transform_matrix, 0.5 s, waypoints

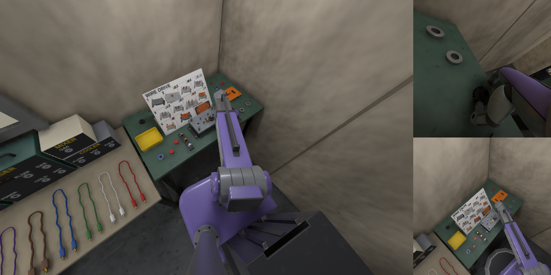R 493 -329 2, 0 0 -100, -78 -63 0, 13, tips 17 24 104, 17 72 105, 7 32 74, -8 28 68, -17 30 59. Base. Camera 15 139 826, 45 -23 -86, -46 -89 0
matrix: 0.631 -0.776 0.001 0.493 -0.776 -0.631 0.002 -0.329 -0.001 -0.002 -1.000 0.002; gripper: 0.013; thumb: 0.017 0.024 0.104; index: 0.017 0.072 0.105; middle: 0.007 0.032 0.074; ring: -0.008 0.028 0.068; little: -0.017 0.030 0.059
base: 0.000 0.000 0.000

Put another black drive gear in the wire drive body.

matrix: 0.631 -0.776 0.002 0.497 -0.776 -0.631 0.001 -0.284 0.000 -0.002 -1.000 0.098; gripper: 0.000; thumb: 0.017 0.030 0.103; index: 0.018 0.066 0.103; middle: 0.007 0.033 0.071; ring: -0.008 0.028 0.064; little: -0.016 0.031 0.059
